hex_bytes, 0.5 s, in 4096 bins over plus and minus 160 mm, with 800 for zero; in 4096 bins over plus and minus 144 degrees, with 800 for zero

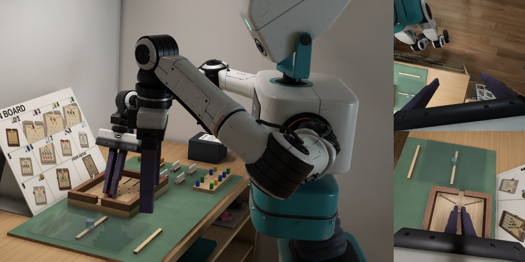R -200 680 1730, -14 93 -35, -93 0 36, 10. L -58 444 1134, 0 100 0, -2 0 -100, 128. Base. Camera 733, 2 27 96, 100 -7 0

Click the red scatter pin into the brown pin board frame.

7F280182A800800800FF5800800800800800800000800800800
